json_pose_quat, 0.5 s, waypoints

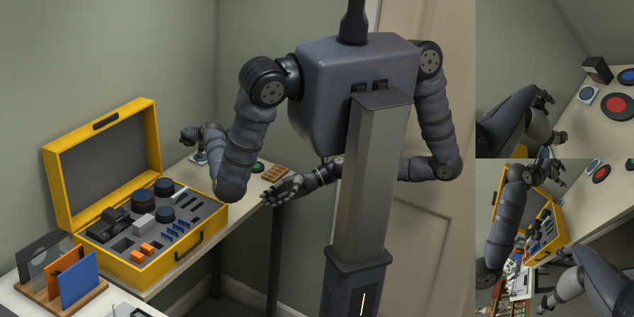R 174 112 161, -51 86 -9, 78 42 -46, 96, tips 15 -12 123, 21 106 124, 4 106 125, -13 107 122, -28 104 102. L 572 247 120, 28 10 -95, -95 -8 -29, 41, tips 15 -9 125, 15 -87 126, 6 -44 74, -10 -40 66, -21 -39 59. Base. Camera -1264 837 1290, 79 -32 -53, -36 -93 3
{"right": {"position": [0.174, 0.112, 0.161], "rotation": [0.649, -0.508, -0.535, -0.185], "gripper": 0.096, "thumb": [0.015, -0.012, 0.123], "index": [0.021, 0.106, 0.124], "middle": [0.004, 0.106, 0.125], "ring": [-0.013, 0.107, 0.122], "little": [-0.028, 0.104, 0.102]}, "left": {"position": [0.572, 0.247, 0.120], "rotation": [0.133, -0.731, 0.666, -0.070], "gripper": 0.041, "thumb": [0.015, -0.009, 0.125], "index": [0.015, -0.087, 0.126], "middle": [0.006, -0.044, 0.074], "ring": [-0.010, -0.040, 0.066], "little": [-0.021, -0.039, 0.059]}, "base": [0.000, 0.000, 0.000]}

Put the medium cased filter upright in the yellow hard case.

{"left": {"position": [0.664, 0.202, 0.071], "rotation": [-0.068, -0.838, 0.516, -0.165], "gripper": 0.057, "thumb": [0.015, 0.002, 0.125], "index": [0.015, -0.096, 0.125]}}
